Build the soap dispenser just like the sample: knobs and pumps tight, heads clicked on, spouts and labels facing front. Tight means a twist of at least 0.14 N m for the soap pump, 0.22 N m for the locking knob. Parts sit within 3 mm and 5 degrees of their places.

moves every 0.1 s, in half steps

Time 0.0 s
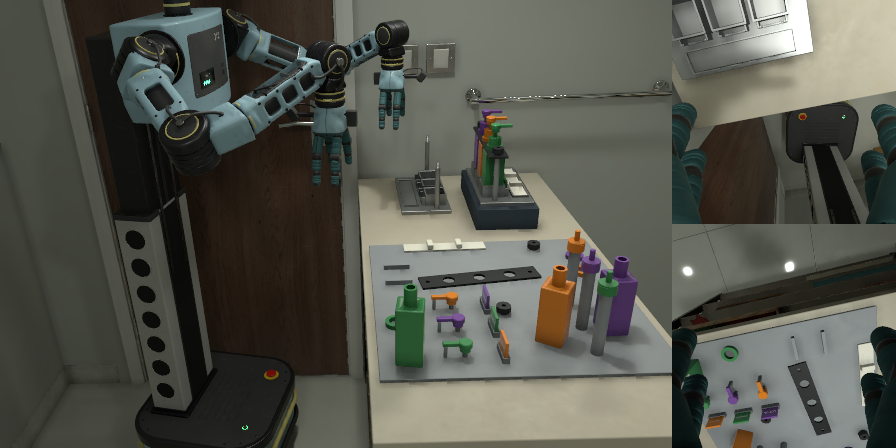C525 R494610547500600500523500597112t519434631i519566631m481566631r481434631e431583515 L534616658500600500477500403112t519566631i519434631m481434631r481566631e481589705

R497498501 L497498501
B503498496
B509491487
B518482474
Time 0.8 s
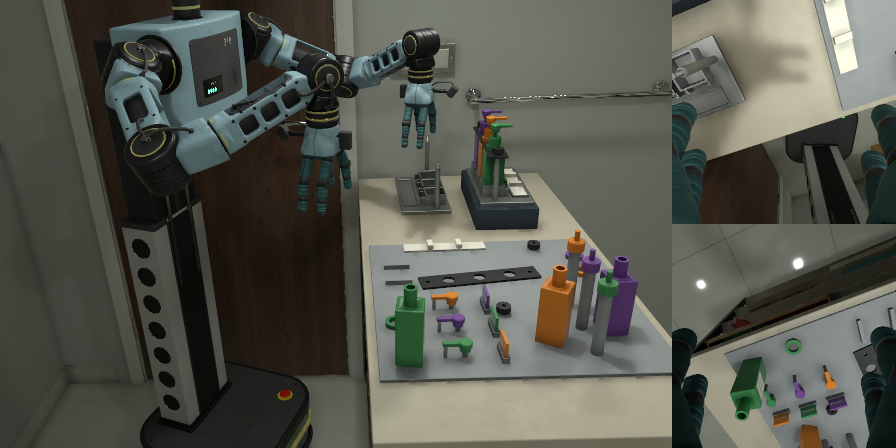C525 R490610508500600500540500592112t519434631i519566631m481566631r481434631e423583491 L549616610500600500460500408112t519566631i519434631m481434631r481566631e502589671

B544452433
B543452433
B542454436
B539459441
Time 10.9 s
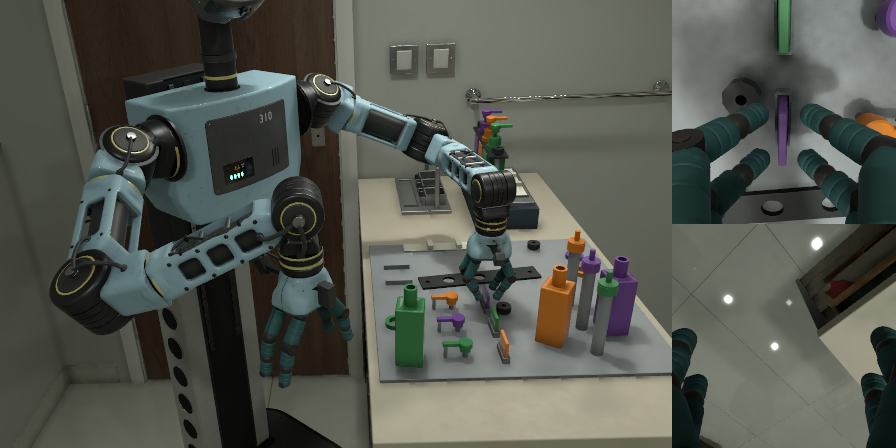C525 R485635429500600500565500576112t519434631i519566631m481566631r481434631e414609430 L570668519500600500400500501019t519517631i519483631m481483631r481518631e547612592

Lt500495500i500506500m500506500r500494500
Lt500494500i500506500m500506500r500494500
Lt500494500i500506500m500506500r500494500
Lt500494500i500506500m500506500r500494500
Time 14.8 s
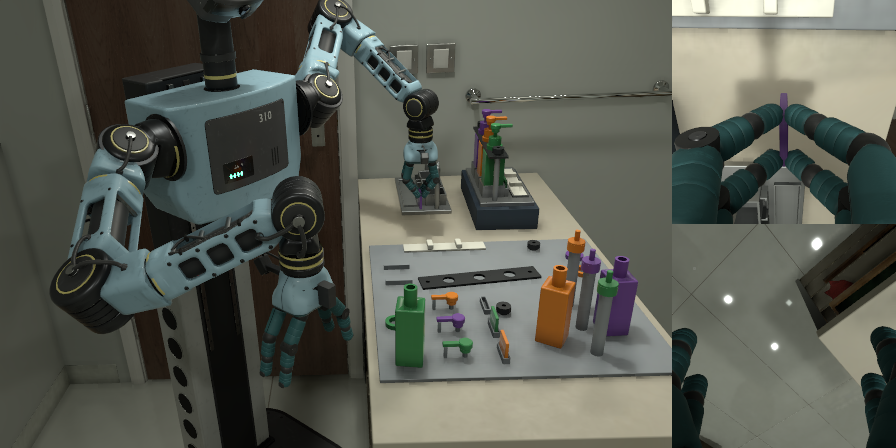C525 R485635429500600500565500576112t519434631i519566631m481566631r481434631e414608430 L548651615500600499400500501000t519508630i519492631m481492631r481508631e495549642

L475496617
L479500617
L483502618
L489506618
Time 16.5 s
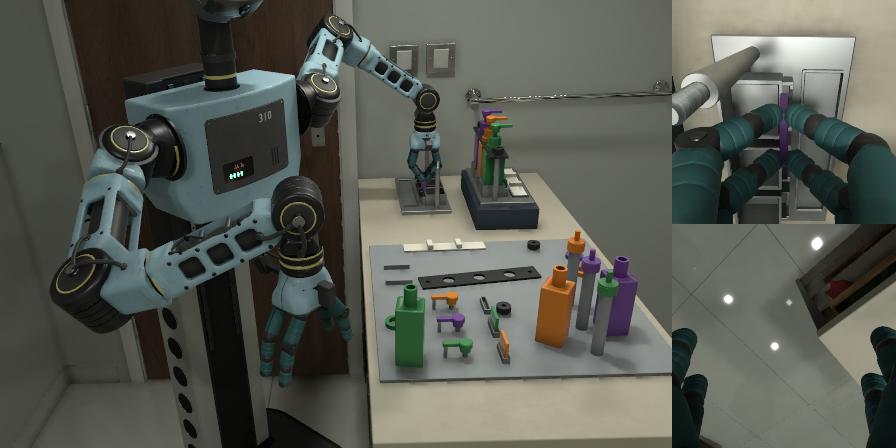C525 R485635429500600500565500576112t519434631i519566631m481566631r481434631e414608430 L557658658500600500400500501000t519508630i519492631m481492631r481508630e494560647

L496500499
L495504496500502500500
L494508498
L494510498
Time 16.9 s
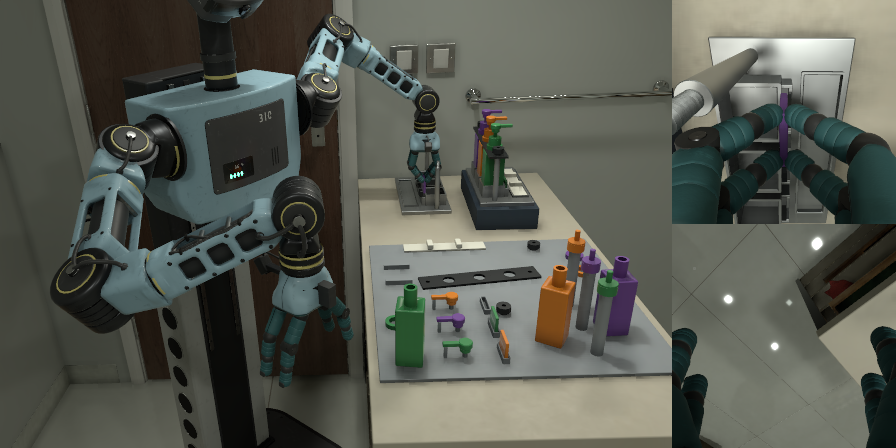C525 R485635429500600500565500576112t519434631i519566631m481566631r481434631e414608430 L557659658500600500400500502000t519508630i519492631m481492631r481508631e494560647

L494512498500502500500
L496512499
L498498499
hold
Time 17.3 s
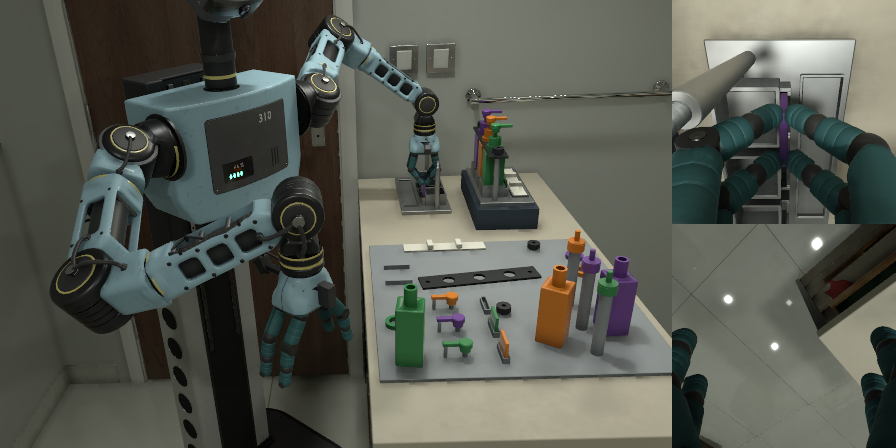C525 R485635429500600500565500576112t519434631i519566631m481566631r481434631e414609430 L556661657500600500400500503000t519508630i519492631m481492631r481508630e495561647

hold
hold
hold
hold
hold
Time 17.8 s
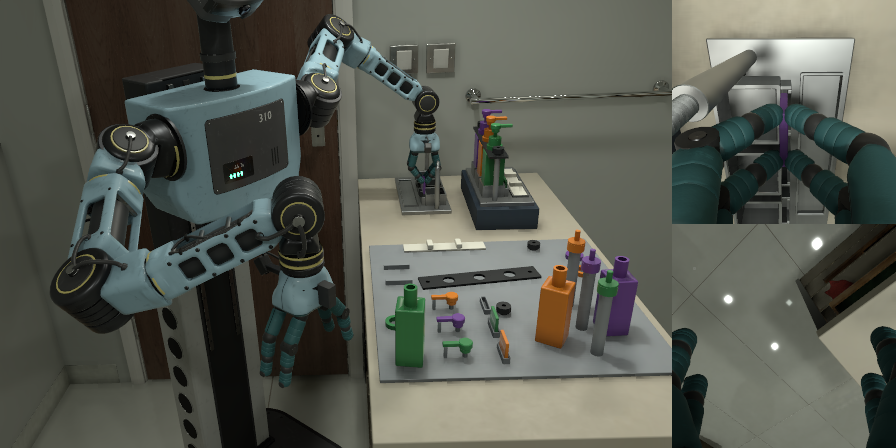C525 R485635429500600500565500576112t519434631i519566631m481566631r481434631e414608430 L556659658500600500400500503000t519508630i519492631m481492631r481508630e495561647

L496500500
L496502500t500486493i500523486
L496504500
L496506500
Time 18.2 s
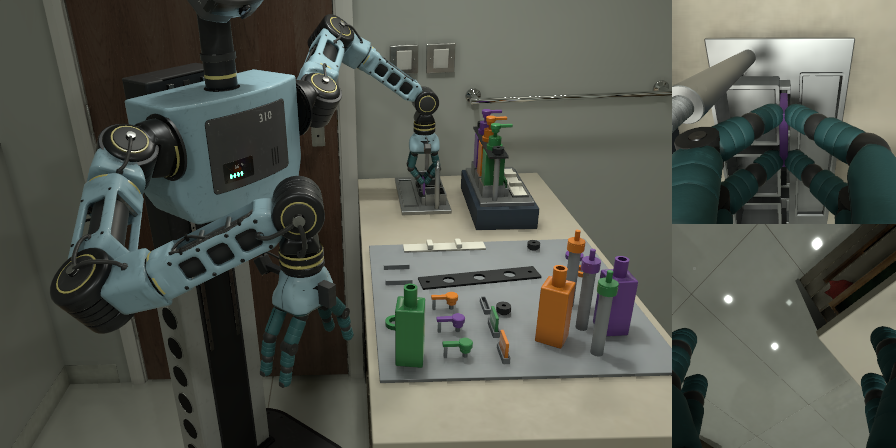C525 R485635429500600500565500576112t519434631i519566631m481566631r481434631e414608430 L556660658500600500400500503000t519508630i519492631m481492631r481508630e495561647

L496508500
L496510500
L497510501
L497510501
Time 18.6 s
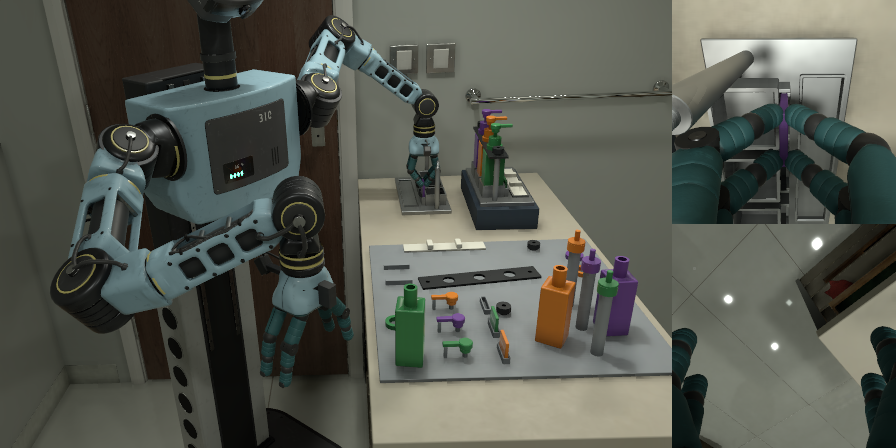C525 R485635429500600500565500576112t519434631i519566631m481566631r481434631e414608430 L556662658500600500400500503000t519508630i519492631m481492631r481508630e495561647

L497512501
L497498501
hold
hold
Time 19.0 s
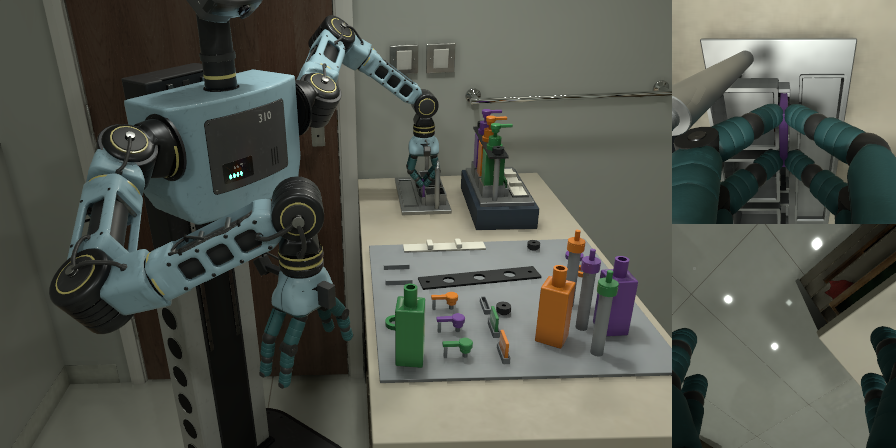C525 R485635429500600500565500576112t519434631i519566631m481566631r481434631e414609430 L556662658500600500400500503000t519508630i519492630m481492631r481508630e495561647

hold
hold
hold
hold
hold
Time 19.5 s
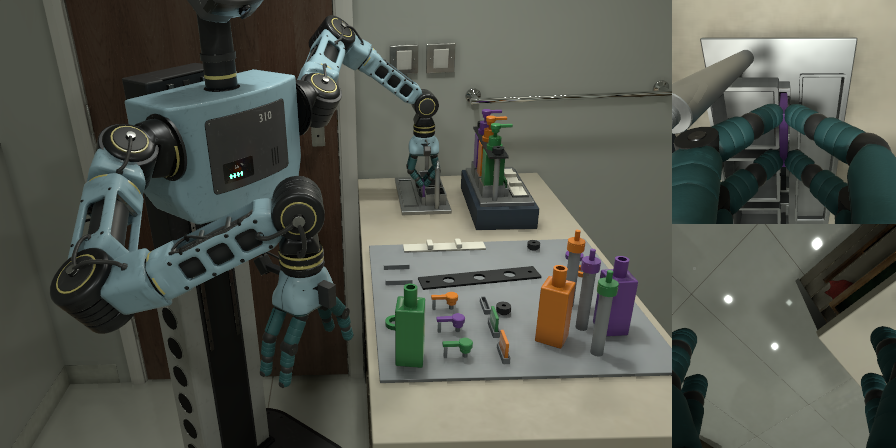C525 R485635429500600500565500576112t519434631i519566631m481566631r481434631e414608430 L556662658500600500400500503000t519508630i519492630m481492631r481508630e495561647

L500500500
L498502499
L498504499
L498508499
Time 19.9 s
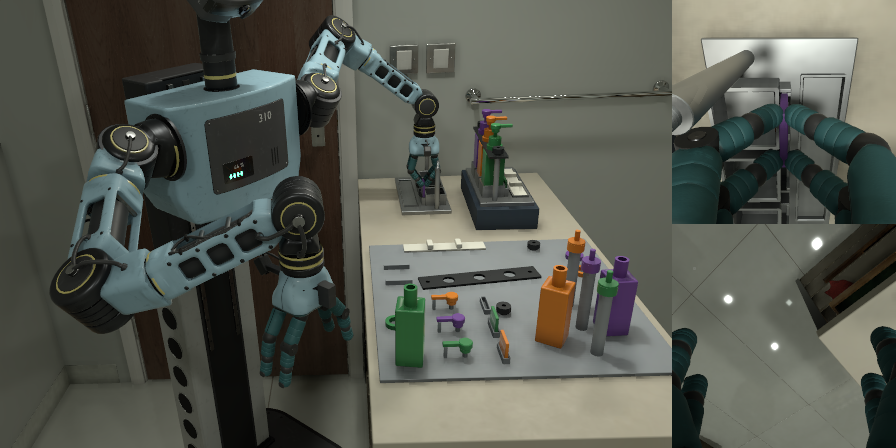C525 R485635429500600500565500576112t519434631i519566631m481566631r481434631e414608430 L556662658500600500400500503000t519508630i519492630m481492631r481508630e495561647

L498512499
L497498501
hold
hold
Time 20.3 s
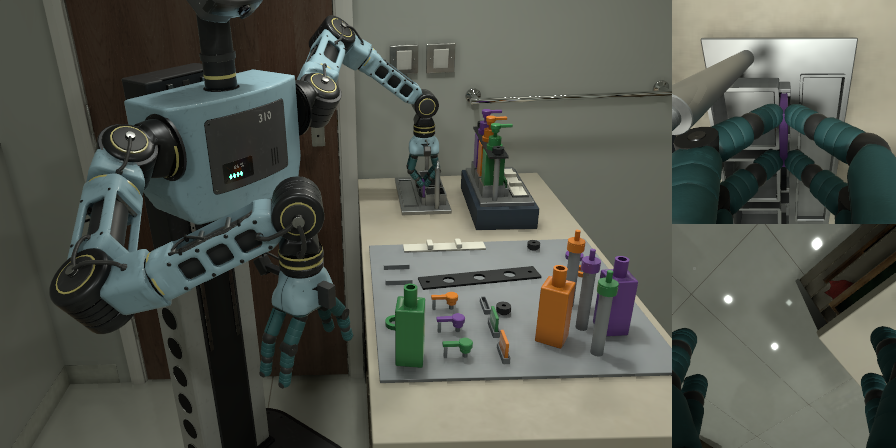C525 R485635429500600500565500576112t519434631i519566631m481566631r481434631e414609430 L556662658500600500400500503000t519508630i519492630m481492631r481508630e495561647

hold
hold
hold
L498500499
L498498499
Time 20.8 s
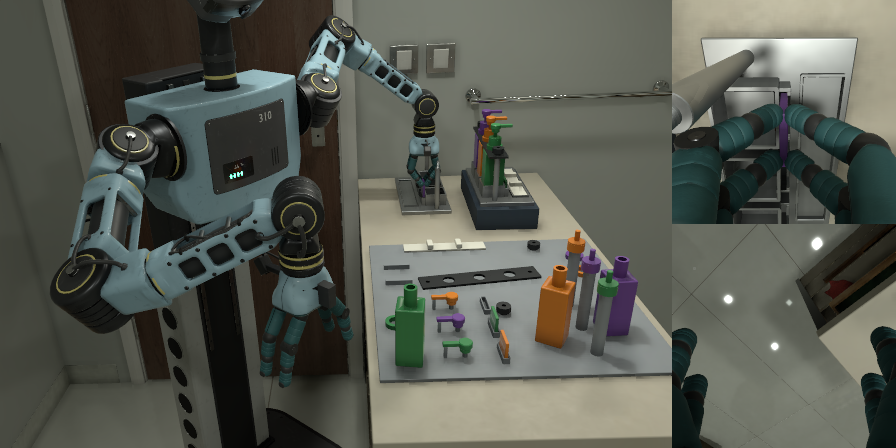C525 R485635429500600500565500576112t519434631i519566631m481566631r481434631e414608430 L556662658500600500400500503000t519508630i519492630m481492631r481508630e495561647

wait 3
L498500499
L498502499
L498504499
L498508499
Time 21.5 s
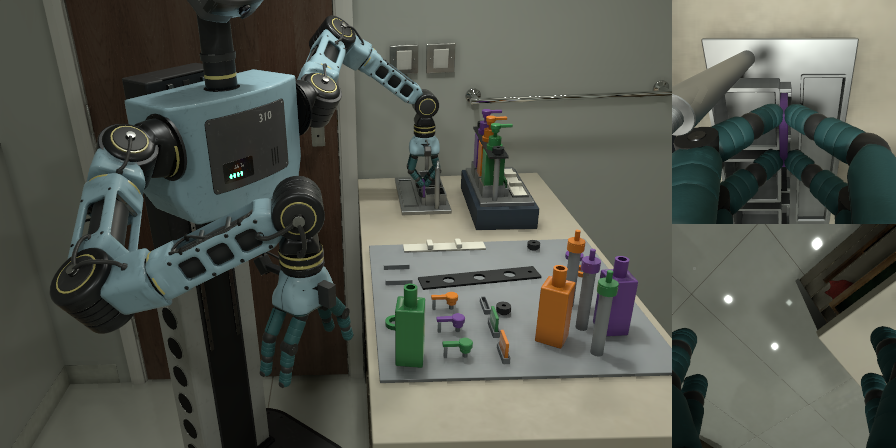C525 R485635429500600500565500576112t519434631i519566631m481566631r481434631e414608430 L556662658500600500400500503000t519508630i519492630m481492631r481508630e496561647

L498512499
L498498499
L498498499
hold
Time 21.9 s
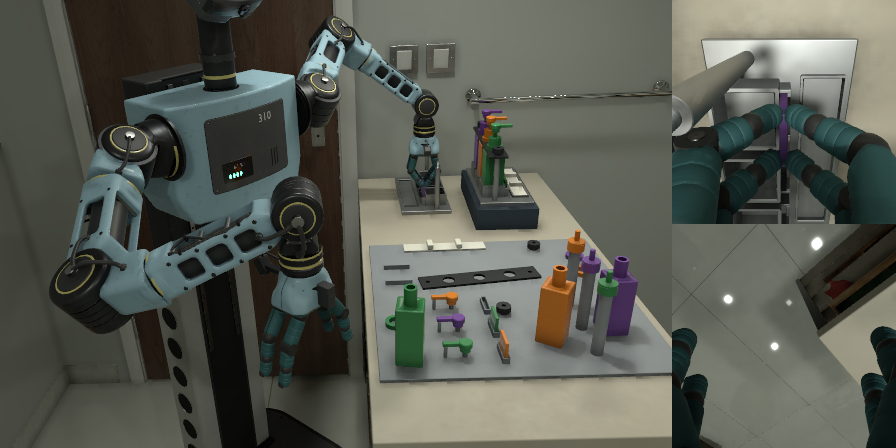C525 R484635429500600500565500576112t519434631i519566631m481566631r481434631e414609430 L556662658500600500400500503000t519508630i519492630m481492631r481508630e495562647

hold
hold
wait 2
Lt500487494i500523487m500523487
L499500502
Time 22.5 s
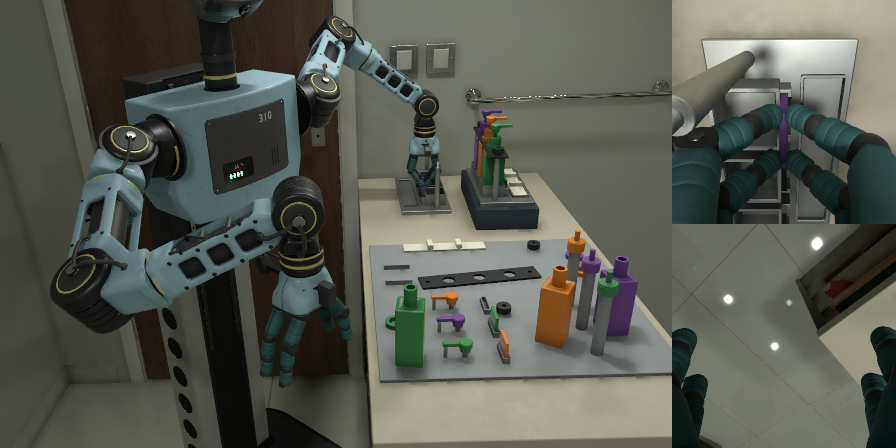C525 R485635429500600500565500576112t519434631i519566631m481566631r481434631e414608430 L556662658500600500400500503000t519508630i519492630m481492631r481508630e495561647

hold
hold
L497502501
L497500503
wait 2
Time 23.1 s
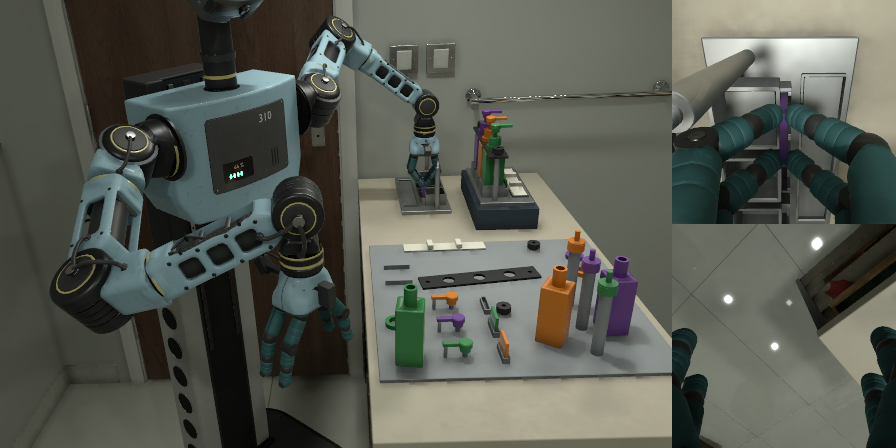C525 R485635429500600500565500576112t519434631i519566631m481566631r481434631e414608430 L556662658500600500400500503000t519508630i519492630m481492631r481508630e496562647

L498500499
L498500499
hold
L497502501
hold
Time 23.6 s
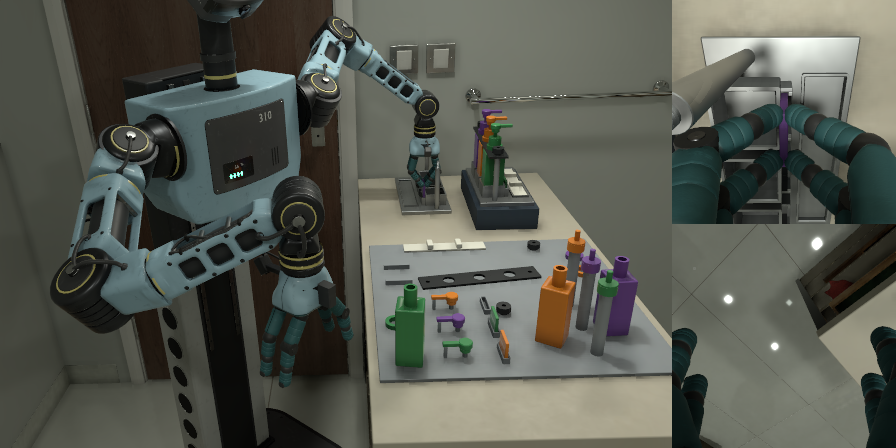C525 R485635429500600500565500576112t519434631i519566631m481566631r481434631e414608430 L557662658500600500400500503000t519508630i519492630m481492631r481508630e496562647

L497502501
hold
L497502501
hold
L498502499
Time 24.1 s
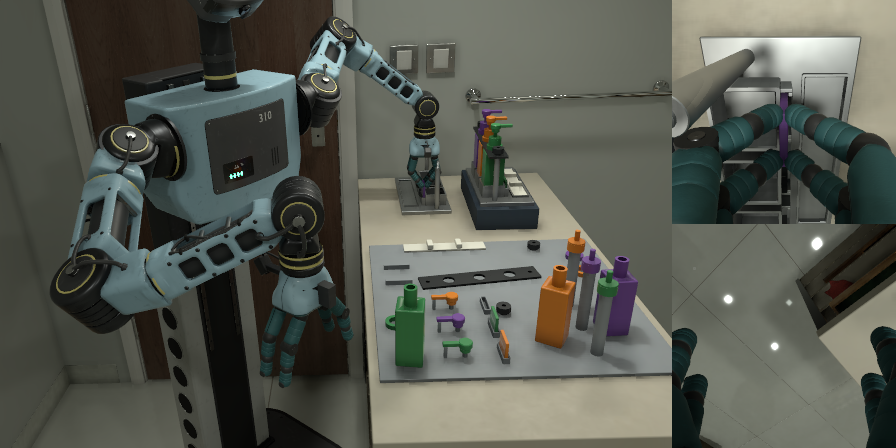C525 R485635429500600500565500576112t519434631i519566631m481566631r481434631e414608430 L556663658500600500400500503000t519508630i519492630m481492631r481508630e496562647

hold
hold
L497502501
hold
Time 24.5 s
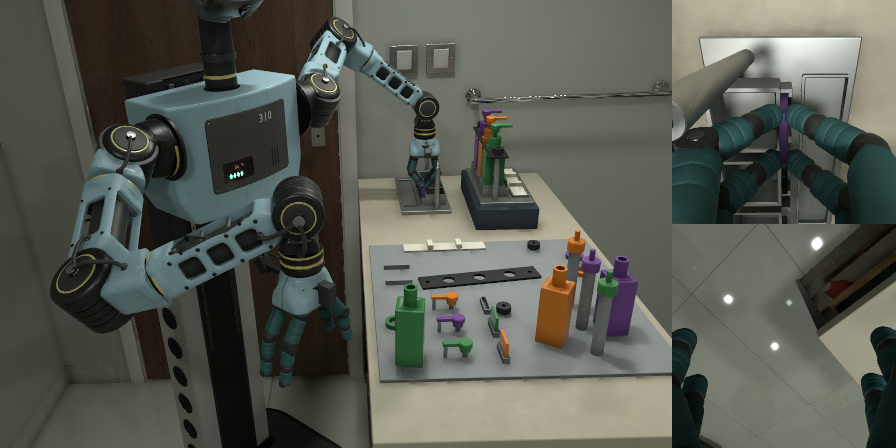C525 R485635429500600500565500576112t519434631i519566631m481566631r481434631e414608430 L556663658500600500400500503000t519508630i519492630m481492631r481508630e496562647

hold
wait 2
L498502499
L498504499
L498508499
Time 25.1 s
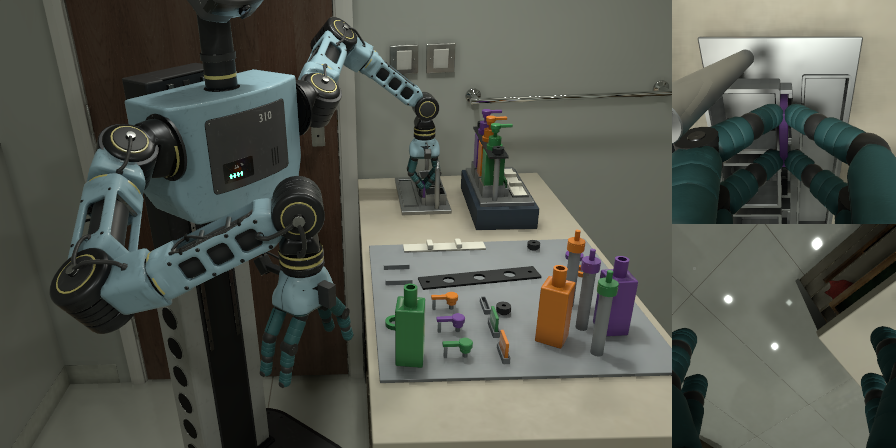C525 R485635429500600500565500576112t519434631i519566631m481566631r481434631e414608430 L556664658500600500400500503000t519508630i519492630m481492631r481508630e496562647

L498510499
L497512501
L497512501
L497510501
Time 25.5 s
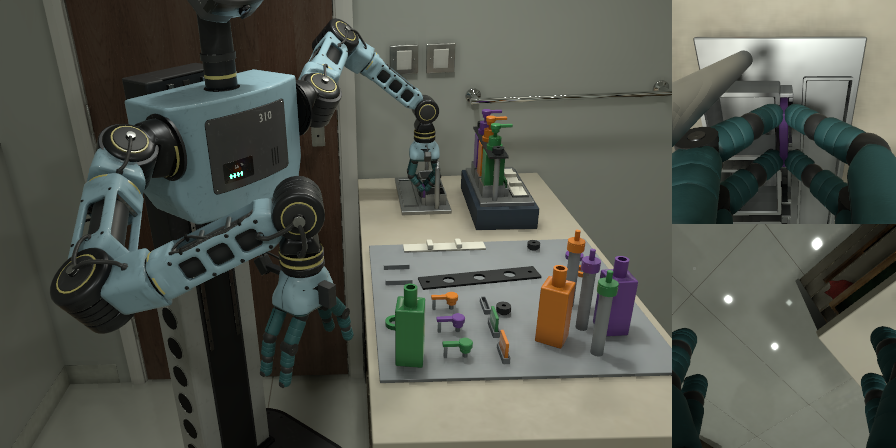C525 R485635429500600500565500576112t519434631i519566631m481566631r481434631e414608430 L556666658500600500400500503000t519508630i519492630m481492631r481508630e497563648

L497508501
hold
L497502501
hold
hold
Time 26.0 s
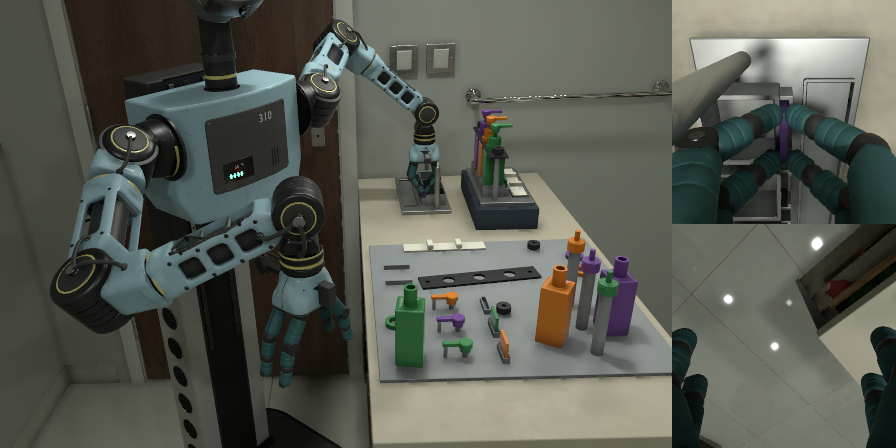C525 R485635429500600500565500576112t519434631i519566631m481566631r481434631e414608430 L556667658500600500400500503000t519508630i519492630m481492631r481508630e498564648

Lt500488494i500522488r500479488
Lt500494497i500511495m500511494r500489495
Lt500501500i500499500m500499500r500501500
Lt500502500i500498500m500497500r500502500
Lt500504500i500496500m500496500r500504500
Lt500510500i500490500m500490500r500510500
Lt500510500i500489500m500490500r500510500
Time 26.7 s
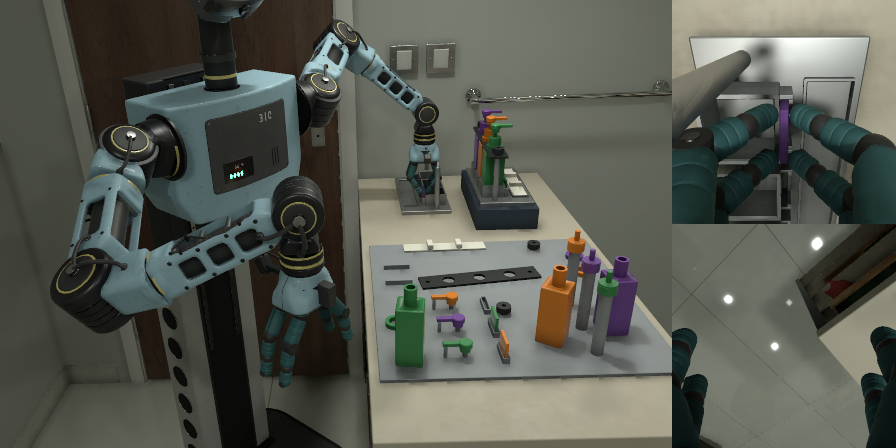C525 R485635429500600500565500576112t519434631i519566631m481566631r481434631e414608430 L556667658500600500400500503010t519513630i519487631m481487631r481513631e498564648

Li500493500m500493500r500507500
hold
hold
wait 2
L498484499
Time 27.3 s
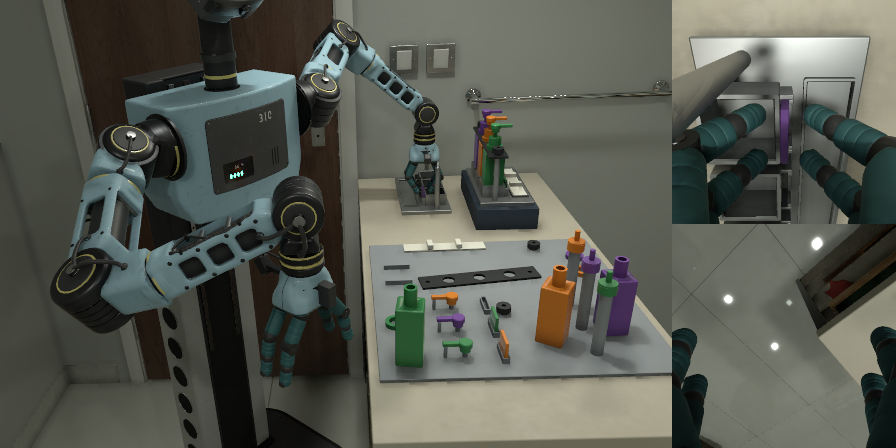C525 R485635429500600500565500576112t519434631i519566631m481566631r481434631e414608430 L556667658500600500400500503024t519520631i519480631m481480631r481520631e498564648

L496470500
L485452500
L468444498
L439448491
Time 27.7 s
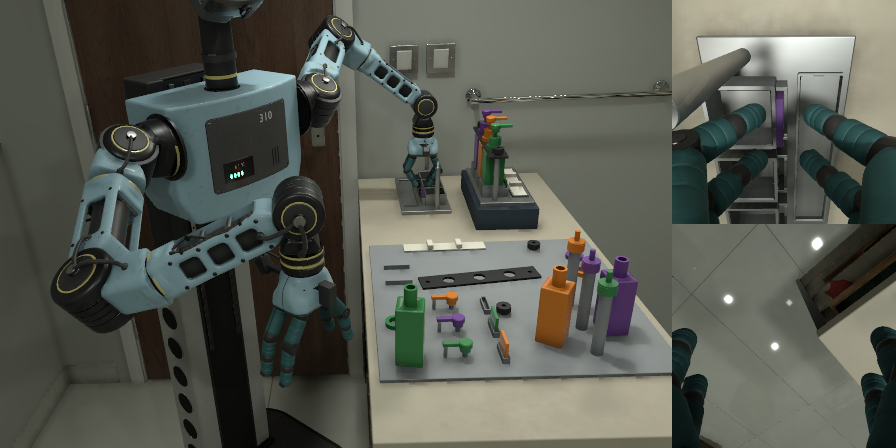C525 R485635429500600500565500576112t519434631i519566631m481566631r481434631e414608430 L555661658500600500400500503024t519520631i519480631m481480631r481520631e494560647

L418460478
L427470445
L453474412497498501500
L480478389497498501500
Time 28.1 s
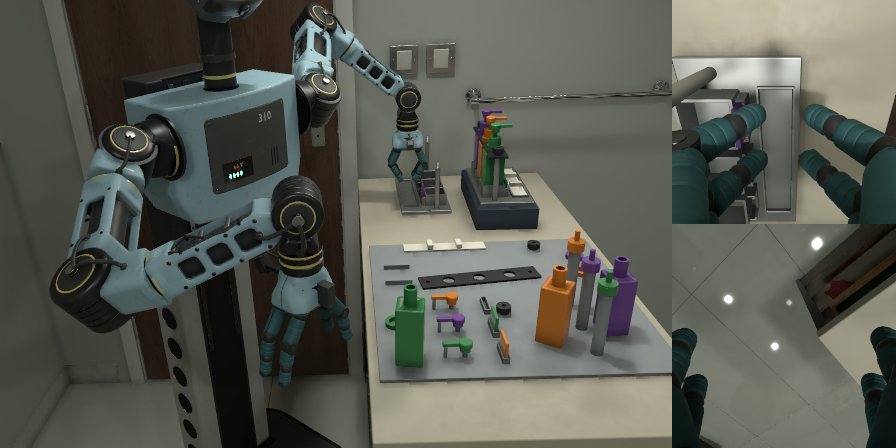C525 R484635429500600500565500576112t519434631i519566631m481566631r481434631e414608430 L544655651500600501400500502024t519520631i519480631m481480631r481520631e484552644

L494480379
L503486379
L508492376
L511498375
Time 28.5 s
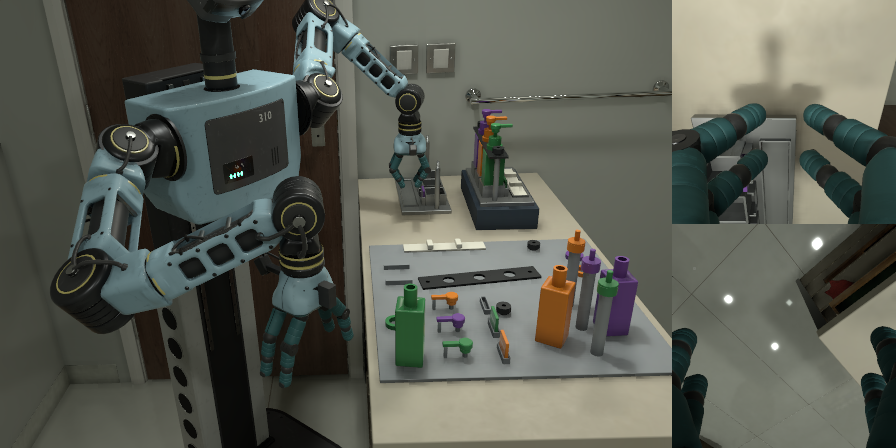C525 R485635429500600500565500576112t519434631i519566631m481566631r481434631e414608430 L544652633500600501400500502024t519520631i519480631m481480631r481520631e487547641

L515500375
L517500377
L520498379e566522501
L520498379e572532503
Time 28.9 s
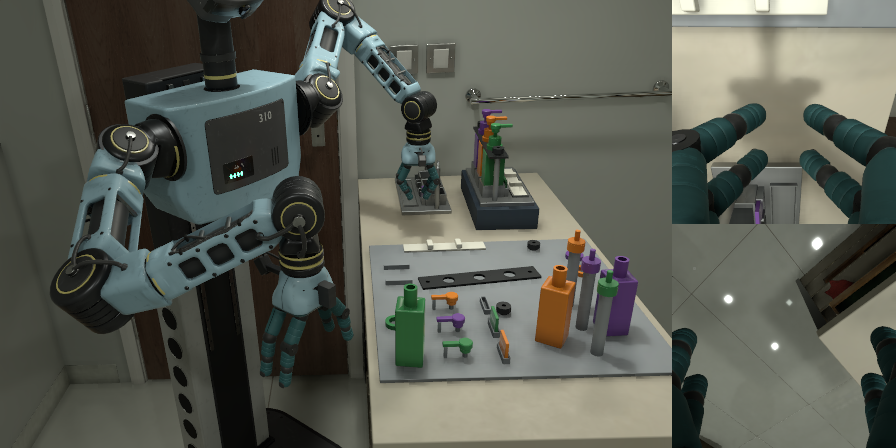C525 R485635429500600500565500576112t519434631i519566631m481566631r481434631e414609430 L547652610499600501400499502024t519520631i519480631m481480631r481520631e497548640

L522498380
L522500380
L523502378
L521502377
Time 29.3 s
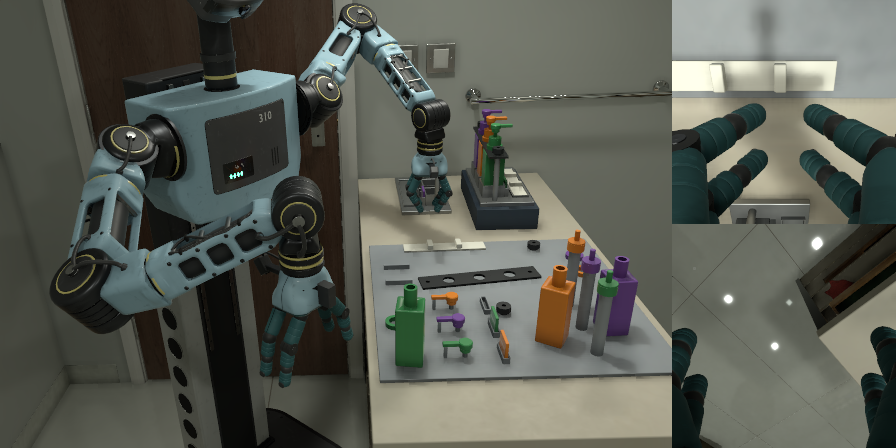C525 R485635429500600500565500576112t519434631i519566631m481566631r481434631e414608430 L551652589499600500400499502024t519520631i519480631m481480631r481520631e512555640

L523502378
L523502378
L523504378
L521504377
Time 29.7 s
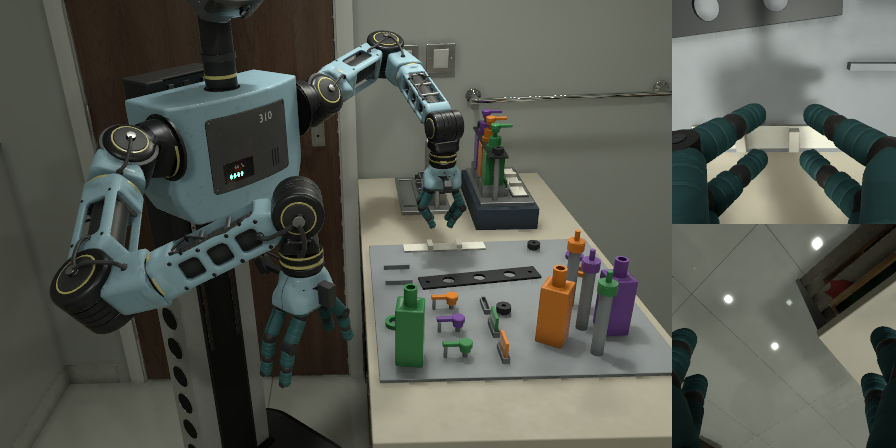C525 R485635429500600500565500576112t519434631i519566631m481566631r481434631e414608430 L555652571499600500400499502024t519520631i519480631m481480631r481520631e529572635

L521504377
L520504379
L521502381e557622400
L523502382
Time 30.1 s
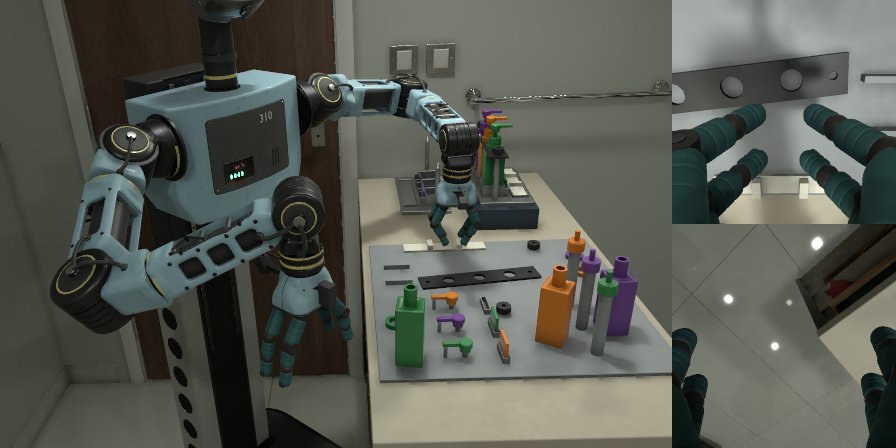C525 R485635429500600500565500576112t519434631i519566631m481566631r481434631e414609430 L559654548499600500400499501024t519520630i519480631m481480631r481520631e540596622

L523504382
L526502381
L528502382
L528500382
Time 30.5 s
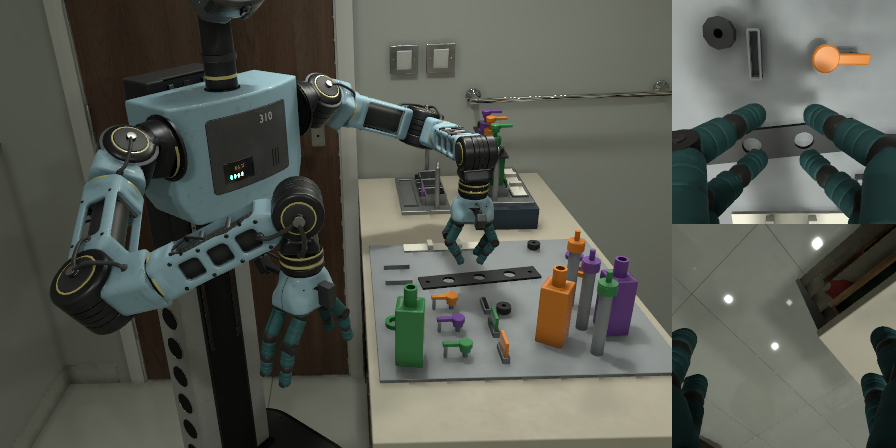C525 R485635429500600500565500576112t519434631i519566631m481566631r481434631e414609430 L563654530499600500400499501024t519520631i519480631m481480631r481520631e547608602

L525502383
L524502380
L522506384
L519522404
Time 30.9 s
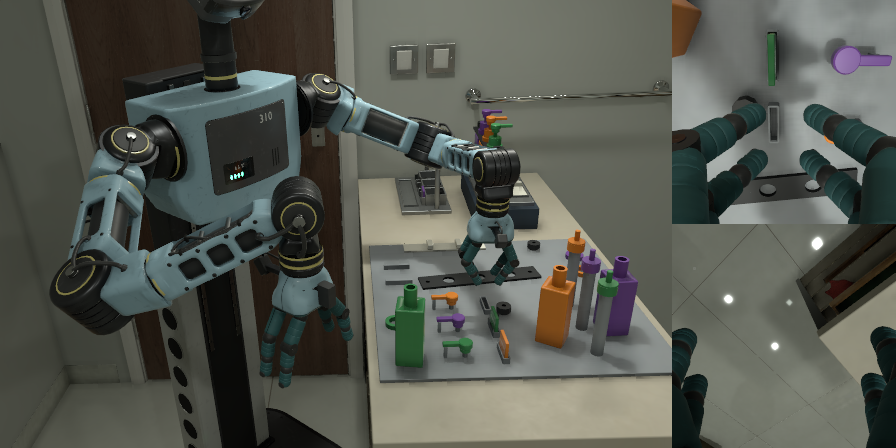C525 R485635429500600500565500576112t519434631i519566631m481566631r481434631e414609430 L568655508498600500400498501024t519520631i519480631m481480631r481520631e548612580

L514540432
L508548464
L505544487
L502530501499500497500
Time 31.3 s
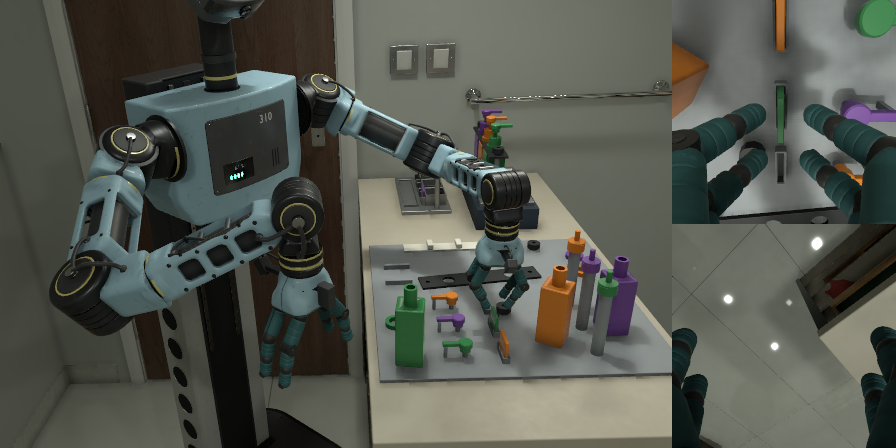C525 R484635429500600500565500576112t519434631i519566631m481566631r481434631e414609430 L570662498499600500400499502024t519520631i519480631m481480631r481520631e546613571

hold
hold
hold
hold
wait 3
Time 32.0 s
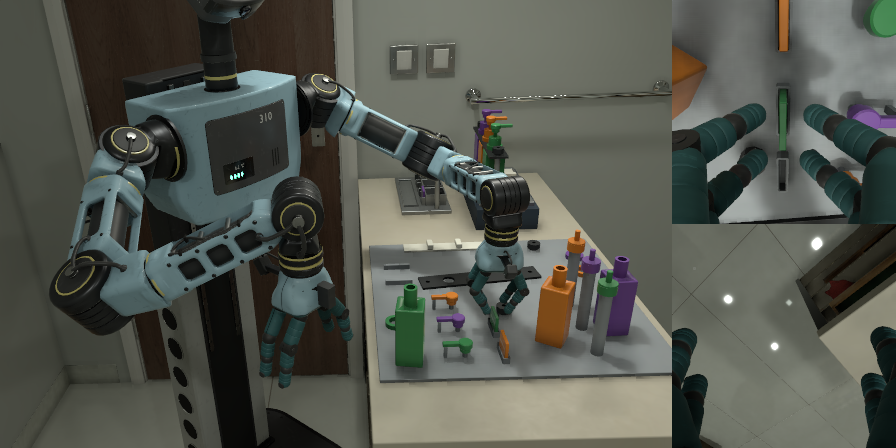C525 R484635429500600500565500576112t519434631i519566631m481566631r481434631e414609430 L570664499500600500400500501024t519520631i519480631m481480631r481520631e546614571

hold
L499504504
L499510504
L499518504
L499522502
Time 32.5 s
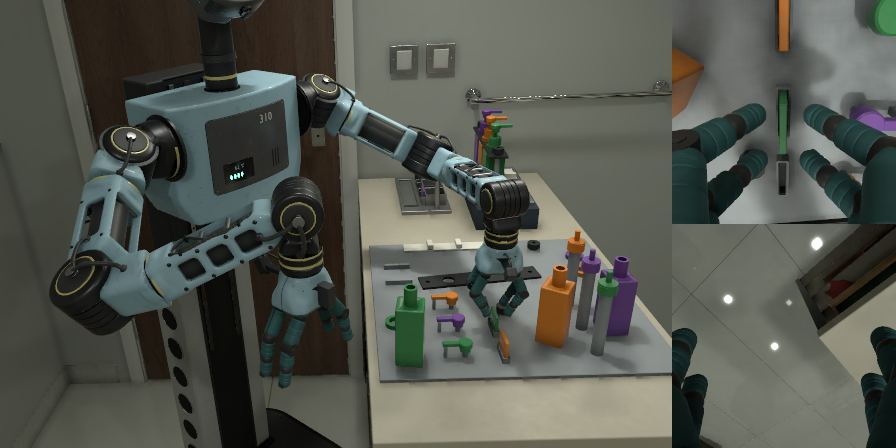C525 R484635429500600500565500576112t519434631i519566631m481566631r481434631e414609430 L570666499500600500400500501024t519520631i519480631m481480631r481520631e546614572

L499522502
L499518502
L499512502
hold
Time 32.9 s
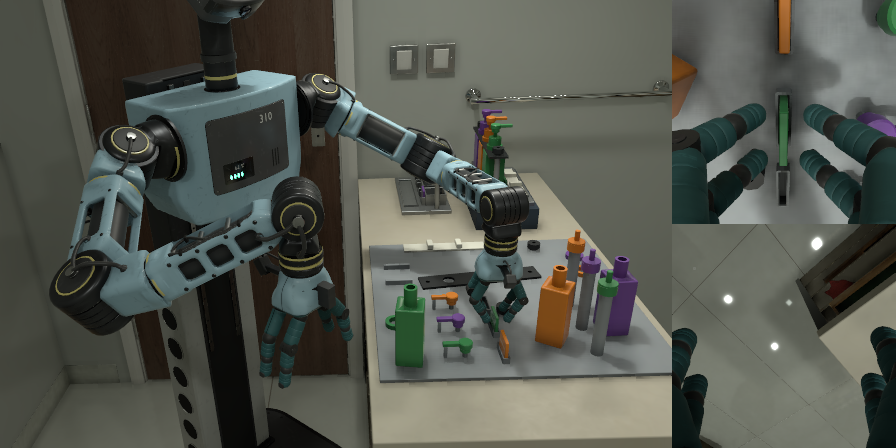C525 R484635429500600500565500576112t519434631i519566631m481566631r481434631e414609430 L570669499500600500400500501024t519520631i519480631m481480631r481520631e545615571

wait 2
Lt500496500i500504500m500504500r500496500
hold
Li500504500m500504500r500496500
Lt500496500i500504500m500504500r500496500
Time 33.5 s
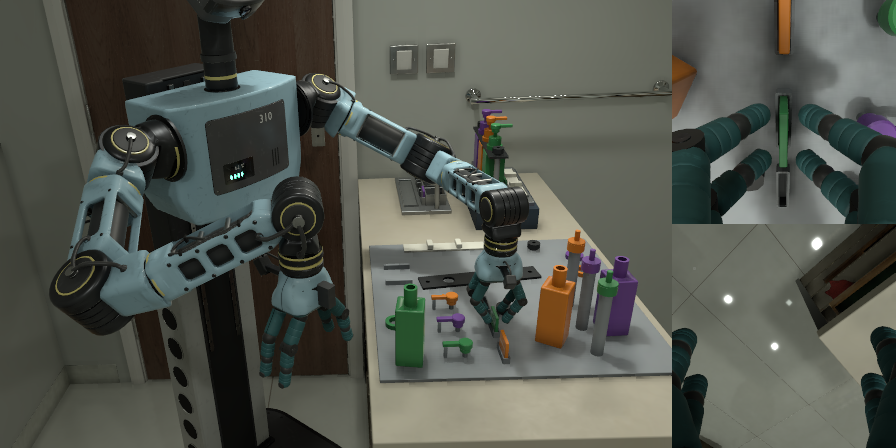C525 R484635429500600500565500576112t519434631i519566631m481566631r481434631e414609430 L570669499500600500400500501017t519517630i519484631m481484631r481516631e545615571

Li500504500m500504500r500496500
Lt500496500i500504500m500504500r500496500
Lt500496500i500504500m500504500r500496500
Li500504500m500504500r500496500
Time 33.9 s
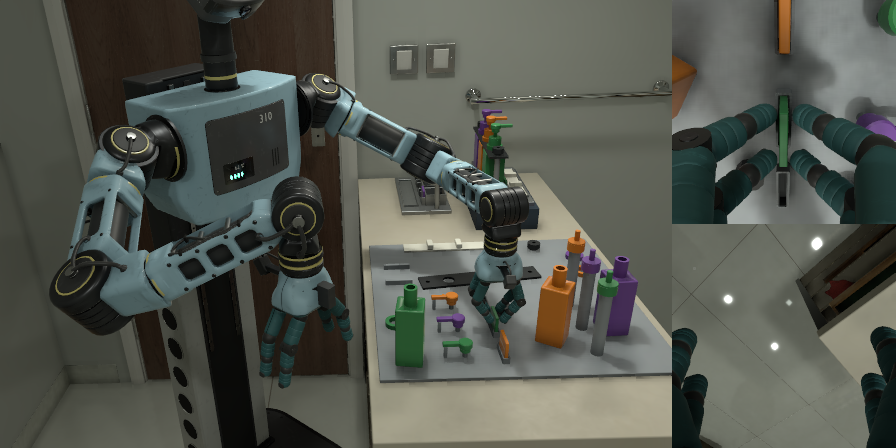C525 R484635429500600500565500576112t519434631i519566631m481566631r481434631e414609430 L570669499500600500400500501009t519513631i519488631m481488631r481512631e545615571

Lt500496500i500504500m500504500r500496500
Lt500496500i500504500m500504500r500496500
Li500504500m500499500r500501500
Lt500496498i500508496m500508496r500492496
